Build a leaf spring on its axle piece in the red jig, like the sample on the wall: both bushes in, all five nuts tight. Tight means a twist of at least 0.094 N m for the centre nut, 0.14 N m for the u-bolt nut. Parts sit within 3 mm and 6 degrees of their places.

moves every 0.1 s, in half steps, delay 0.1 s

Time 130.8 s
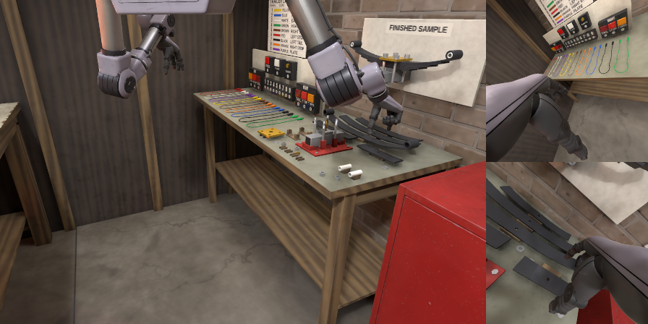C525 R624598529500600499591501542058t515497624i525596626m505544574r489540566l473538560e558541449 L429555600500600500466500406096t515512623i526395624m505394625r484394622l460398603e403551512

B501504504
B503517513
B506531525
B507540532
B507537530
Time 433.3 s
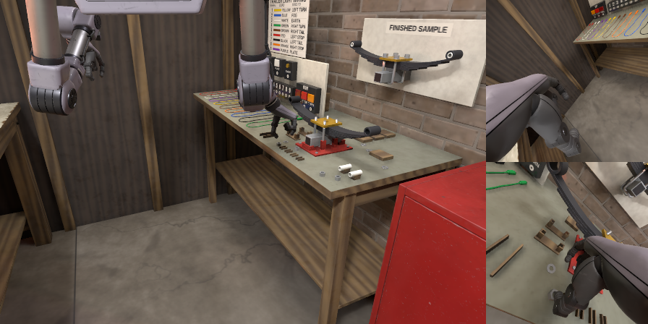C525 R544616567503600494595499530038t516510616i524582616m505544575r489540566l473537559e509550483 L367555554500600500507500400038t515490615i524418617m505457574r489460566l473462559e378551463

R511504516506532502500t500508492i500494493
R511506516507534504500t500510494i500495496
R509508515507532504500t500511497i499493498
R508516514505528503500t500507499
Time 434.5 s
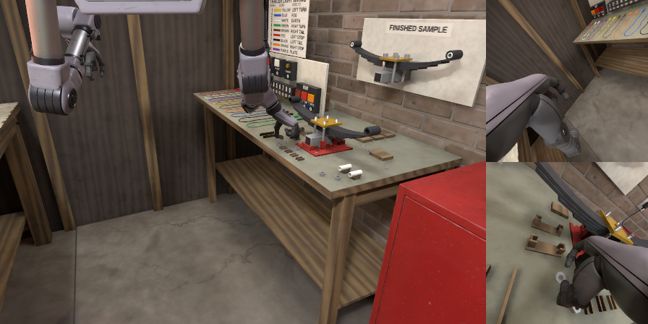C525 R546623572499600500600501497016t516524608i523566609m505544574r489540566l473537559e509546497 L367555554500600500507500400038t515490615i524418617m505457574r489460566l473462559e378551463

Rt500502500i500498500r500500499
Rt500505499i499495499m500500497r500500497l500500498
Rt500501500i500501500m500500501r500501500l500500501
Ri500502500l500500501
R500504500i500503501m500500502
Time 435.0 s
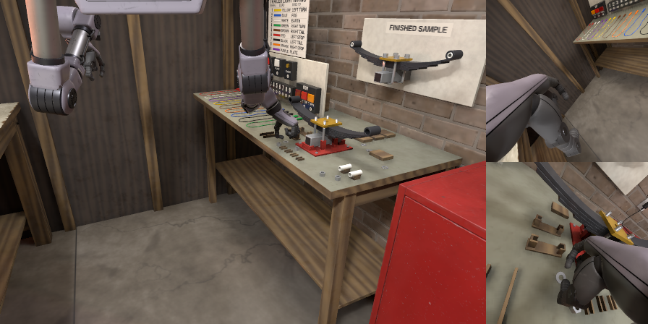C525 R546623572499600500600501497012t516527608i523565609m505544573r489540565l473537559e509546497 L367555554500600500507500400038t515490615i524418617m505457574r489460566l473462559e378551463

R498512499499500497500r500500501
R497514501
R497510501
hold
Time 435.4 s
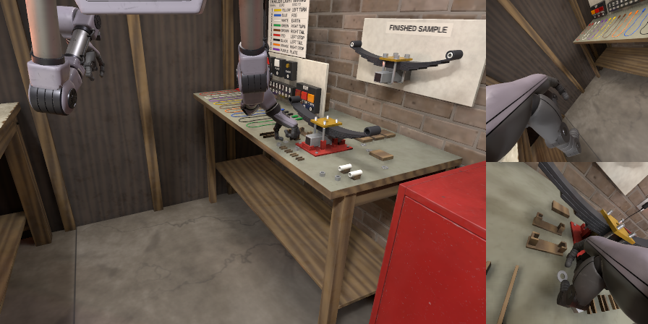C525 R546625572500600500600500497014t516526608i523566610m505544574r489540566l473537560e508545499 L367555554500600500507500400038t515490615i524418617m505457574r489460566l473462559e378551463

hold
hold
hold
R501504498
R503508499
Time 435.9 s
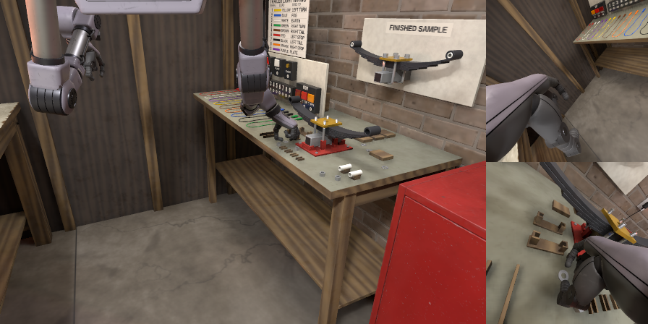C525 R546625572500600500600500497014t516526608i523566610m505544574r489540566l473537560e508545499 L367555554500600500507500400038t515490615i524418617m505457574r489460566l473462559e378551463

R502508501
R501506503
hold
R500500500
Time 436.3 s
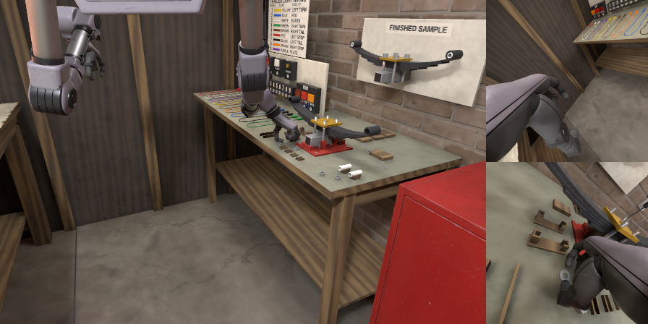C525 R546627572500600500600500497014t516526608i523566609m505544574r489540566l473537560e509545500 L367555554500600500507500400038t515490615i524418617m505457574r489460566l473462559e378551463

hold
hold
Ri500501500
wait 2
Rt500502500i500499500
Rt500505500i500495500
hold
Ri500495500
Rt500502500i500495500
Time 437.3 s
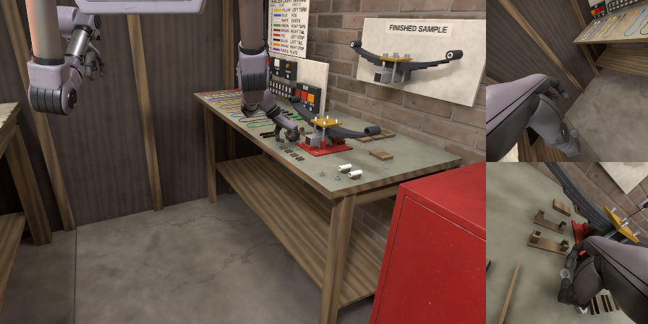C525 R546627572500600500600500497008t516530608i522563609m505544574r489540566l473537560e509545499 L367555554500600500507500400038t515490615i524418617m505457574r489460566l473462559e378551463

Rt500498500i500499500
R498500499t501501498i500498498m500500498r500500498l500500498
Rt501502498i500498498m500500497r500500497
Rt500504498i499495498m500500497l500500497
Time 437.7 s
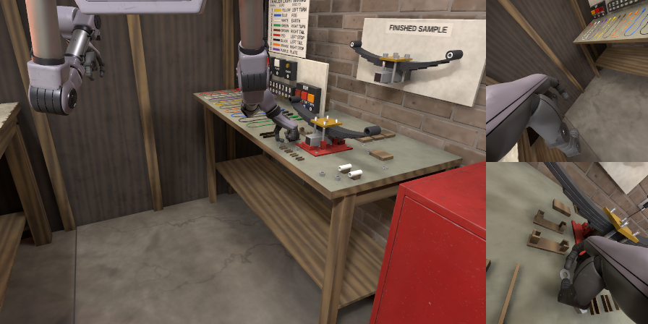C525 R546627572500600500600500497008t516529608i522561609m505544573r489540564l473537558e508545499 L367555554500600500507500400038t515490615i524418617m505457574r489460566l473462559e378551463

R500496500t500505499m500500497r500500497
R500472500m500500497r500500497l500500498
R502442501t501505499i500495498m500500497l500500498
R503406499m500500497r500500497l500500498
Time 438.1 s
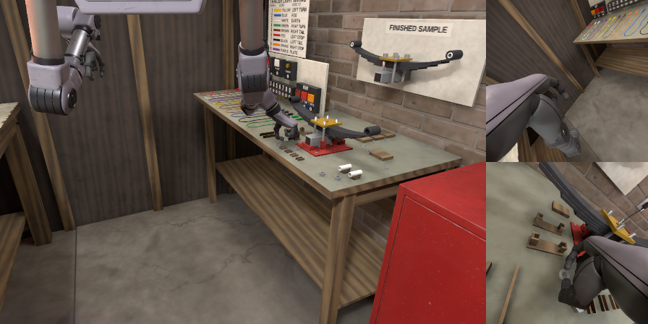C525 R546621572500600500600500497008t515530608i522560609m505544569r489540561l473537556e509546496 L367555554500600500507500400038t515490615i524418617m505457574r489460566l473462559e378551463

R504382498m500500497l500500498
R510374495498492499500t501506498m500500497r500501497l500501498
R520378494498480499500
R539408487497458501500m500500497r500501498l500501498
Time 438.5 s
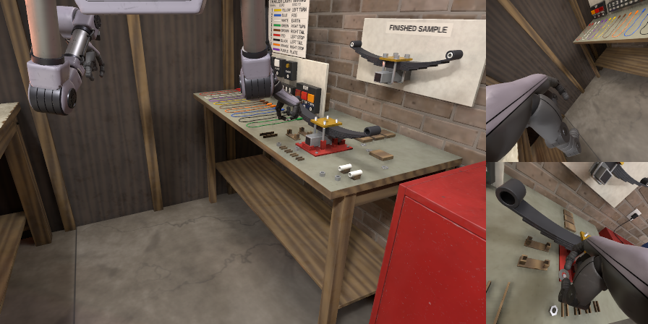C525 R548596571501600500600499504007t515530608i522560609m505544565r488541558l473538553e513548489 L367555554500600500507500400038t515490615i524418617m505457574r489460566l473462559e378551463

R560442479497436501500
R570474471498424499500
R569488473500420500500m500501499r500501499l500501499
R569498473500420500500
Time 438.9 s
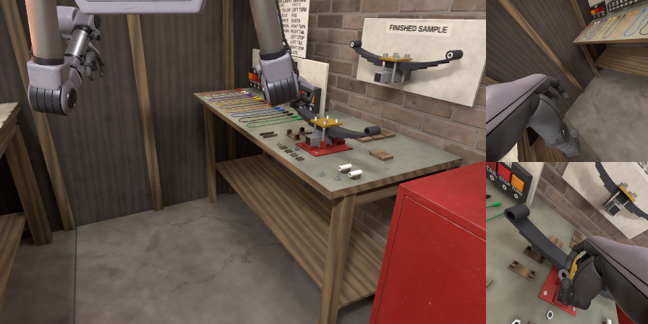C525 R561588566501600499586500551008t515530608i522560609m505544563r488542557l473539552e533547472 L367555554500600500507500400038t515490615i524418617m505457574r489460566l473462559e378551463

R566502473502422501500
R554510477502438501500
R536516485502460501500
R519516493502478501500
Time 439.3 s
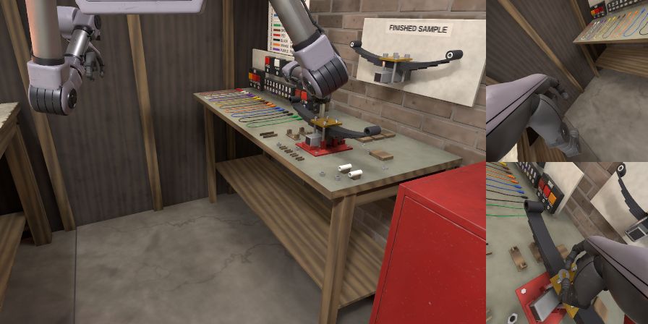C525 R572590562502600500556499583008t515530609i522560609m505545563r488542556l472540551e555536459 L367555554500600500507500400038t515490615i524418617m505457574r489460566l473462559e378551463

R509508496
hold
hold
R500500500
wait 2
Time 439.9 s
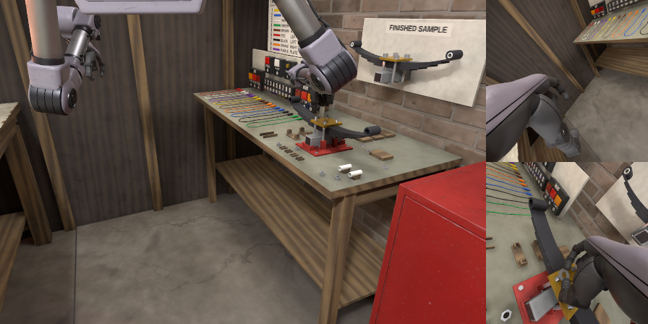C525 R573591561501600500553499585008t515530609i522560609m505545563r488542556l472540551e557535459 L367555554500600500507500400038t515490615i524418617m505457574r489460566l473462559e378551463

R500502500
R502508501499500502500
R503510502500500504500
R505512503
R505510503501500503500
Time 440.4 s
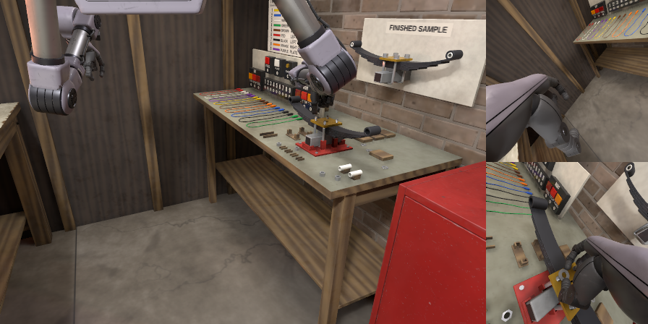C525 R574593562499600500553500585008t515530609i522560609m505545563r488542556l472540551e556535459 L367555554500600500507500400038t515490615i524418617m505457574r489460566l473462559e378551463

R503512502501500503500
R502512501
R500512500501500503500
R500512500
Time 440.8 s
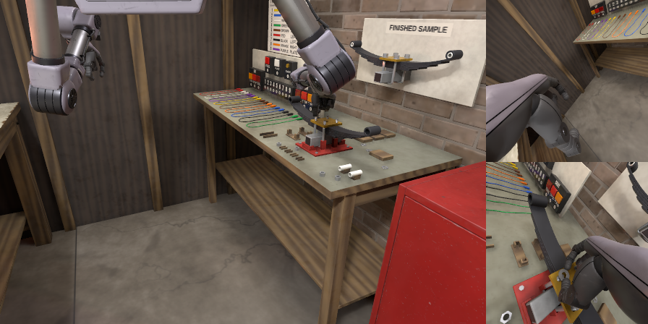C525 R574595562498600500553501585008t515530609i522560609m505545563r488542556l472540551e556536460 L367555554500600500507500400038t515490615i524418617m505457574r489460566l473462559e378551463

R501512498
R500512500
R498512499
R501510498
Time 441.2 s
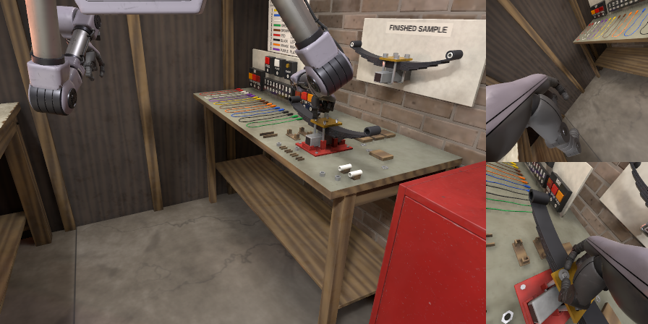C525 R574598562497600500553501585008t515530609i522560609m505545563r488542556l472540551e554537460 L367555554500600500507500400038t515490615i524418617m505457574r489460566l473462559e378551463

R499512497
R498508499
R497504501
R500500500
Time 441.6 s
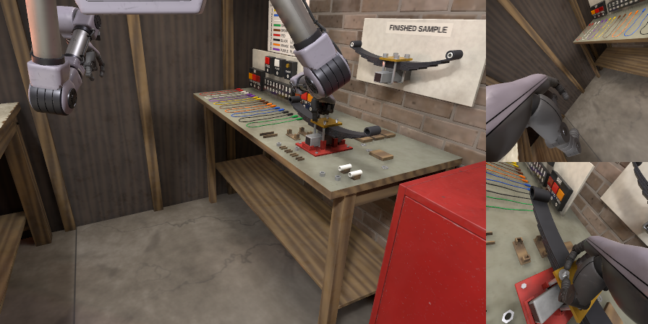C525 R574599562497600500553501585008t515530609i522560609m505545563r488542556l472540551e553537460 L367555554500600500507500400038t515490615i524418617m505457574r489460566l473462559e378551463

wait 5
Rt502504499i500496499
Rt501501500i500499500
Rt500499500i500501500
hold
